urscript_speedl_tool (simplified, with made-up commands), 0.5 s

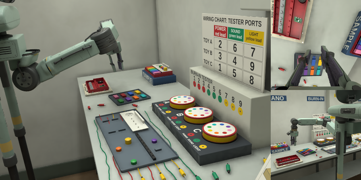R -137 380 1596, 12 99 8, 86 -15 49, 31. Base. Camera 522, -3 31 95, 100 9 0

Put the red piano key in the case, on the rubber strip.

speedl(in_tool([-0.201, -0.073, 0.107, 0.23, -0.02, 0.23]), a=5)
rq_move(188)
set_base([0.000, 0.000, 0.000])
